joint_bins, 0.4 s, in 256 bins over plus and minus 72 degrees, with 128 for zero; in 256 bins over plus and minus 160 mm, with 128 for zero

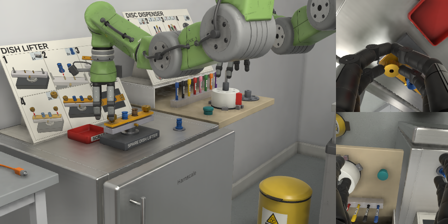R joints 36 -39 90 67 106 164 -20, 354 -394 173, 0 0 -100, 0 100 0, 126, tips 18 -74 147, 18 74 147, -18 74 147, -18 -74 147. L joints -19 5 53 48 129 136 -85, 537 40 97, 0 0 -100, 60 -80 0, 0, tips 18 3 146, 18 -7 146, -18 -18 146, -18 17 146. Torso joints 784. Base. Camera -213 927 422, 51 -82 -27, -85 -53 1

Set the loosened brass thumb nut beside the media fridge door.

128 128 128 128 128 128 128 255 128 128 128 128 128 128 128 128 128 128 128 128 128 126 121 142 121 137 190 0 128 128 128 128 128 128 128 128 128 128 128 128 128 128 128 128
